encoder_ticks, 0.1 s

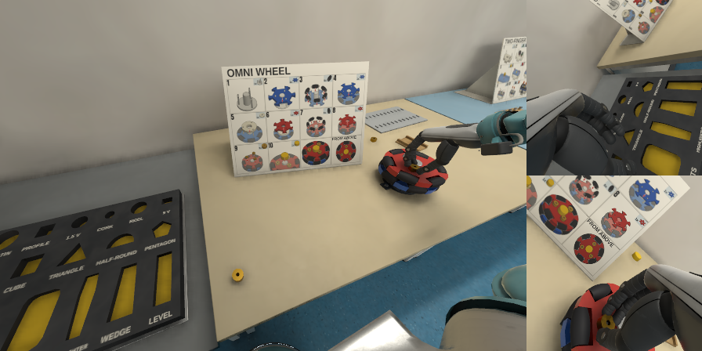R joints 56 134 -58 126 104 -29 13, 363 -521 89, 3 -1 -100, 98 -17 3, 14, tips 15 33 124, 23 62 125, 6 61 124. L joints -28 79 83 130 111 -88 1, 363 361 173, 0 0 -100, -82 58 0, 31, tips 15 -24 125, 24 -70 126, 6 -70 125. Torso joints 178. Base. Head -23 44. Camera 202 -31 383, 66 -27 -70, -38 -92 0
2690,3574,1389,3484,3226,1717,2200,14,15,33,124,23,62,125,6,61,124,1729,2944,2991,3527,3307,1043,2056,31,15,-24,125,24,-70,126,6,-70,125,178,0,0,2048,1791,2552

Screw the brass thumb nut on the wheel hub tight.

2620,3600,1432,3538,2993,1710,2595,0,16,42,121,22,56,123,6,58,123,1727,2944,2989,3528,3306,1046,2056,31,15,-24,125,24,-70,126,6,-69,125,179,0,0,2048,1793,2552
